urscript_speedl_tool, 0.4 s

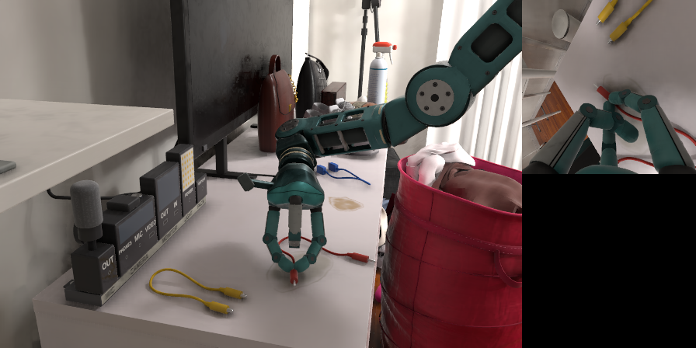R 52 379 654, -4 82 -57, 6 57 82, 15, tips 0 29 104, 8 5 149, -8 5 149. Base. Camera 405, 0 33 94, 100 0 0

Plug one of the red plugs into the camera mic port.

speedl(in_tool([-0.001, -0.028, -0.040, 0.00, 0.00, 0.00]), a=5)
rq_move(255)
set_thumb([0.000, 0.001, 0.001])
set_index([-0.013, -0.011, -0.009])
set_middle([0.014, -0.008, -0.010])
set_base([0.000, 0.000, 0.000])
